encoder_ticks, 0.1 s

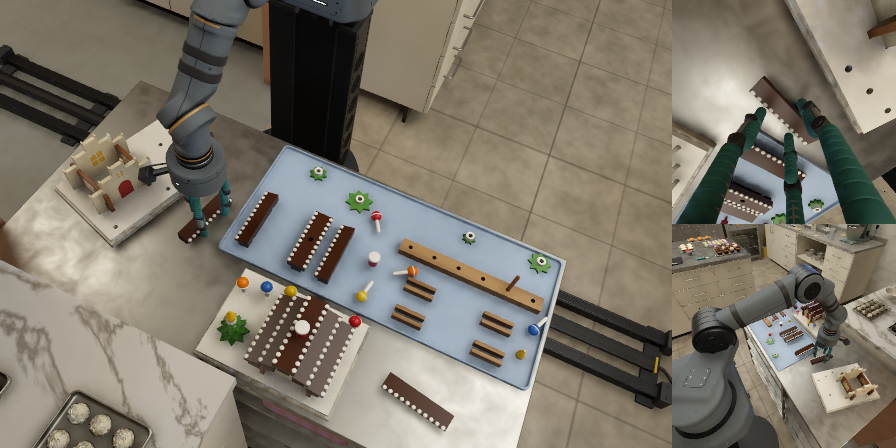R joints -56 63 67 77 -11 42 173, 587 78 25, 0 0 -100, -17 -98 0, 57. Torso joints 851. Base. Camera 1063 495 1008, -50 -15 -85, -42 90 8
1408,2764,2809,2927,1924,2522,4011,57,851,0,0,2048

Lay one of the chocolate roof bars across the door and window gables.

1407,2767,2820,2923,1927,2511,4013,57,851,0,0,2048
